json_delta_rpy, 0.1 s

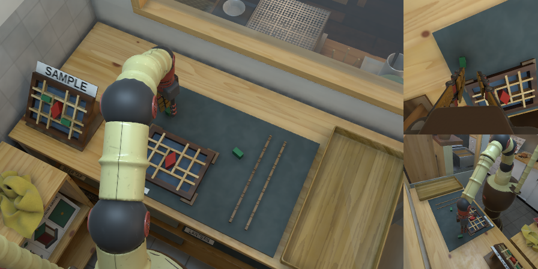R 589 359 95, -1 0 -100, -14 -99 0, 32. Camera 77 -187 1352, 35 28 -89, 59 -81 -2

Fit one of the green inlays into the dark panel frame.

{"arm": {"position": {"x": 8.2, "y": 6.0, "z": -5.0}, "rotation": {"roll": -0.2, "pitch": 0.3, "yaw": 0.9}}}
